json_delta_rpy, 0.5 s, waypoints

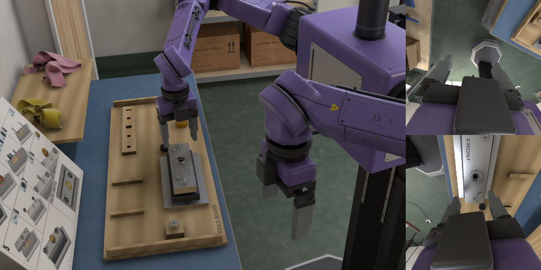R 439 -198 115, 0 1 -100, 100 -1 0, 66. L 401 287 268, 0 0 -100, 0 -100 0, 94. Base. Camera 707 806 837, -26 -78 -57, -94 35 -5

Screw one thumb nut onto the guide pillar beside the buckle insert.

{"right": {"position": {"x": -41.9, "y": -150.5, "z": 1.8}, "rotation": {"roll": -0.3, "pitch": 0.3, "yaw": 34.0}}, "left": {"position": {"x": -0.2, "y": -0.9, "z": 0.5}, "rotation": {"roll": 0.1, "pitch": 0.0, "yaw": 0.0}}, "base": {"forward": 0.2, "left": 0.0, "turn_left": 0.0}}
